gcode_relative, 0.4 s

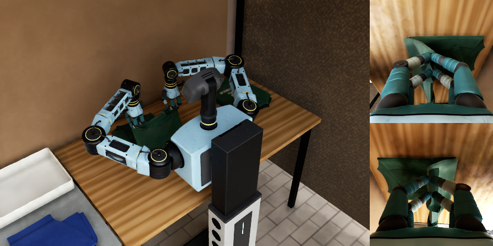R 462 -112 219, 5 0 -100, -100 0 -5, 0, tips 19 -10 129, 19 6 127, -19 8 128, -19 -8 128. L 464 105 219, 5 0 -100, 100 -1 5, 0, tips 18 6 127, 19 -7 129, -19 -5 127, -19 8 129. Base. Camera -795 754 1364, 62 -46 -64, -63 -78 -4

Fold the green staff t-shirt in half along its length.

T1 G91 G1 X-1.6 Y-0.3 Z1.2 A0.0 B0.0 C0.0 S0.4
T2 G91 G1 X-2.0 Y0.1 Z0.9
M100 (base) 16.5 0.0 0.0
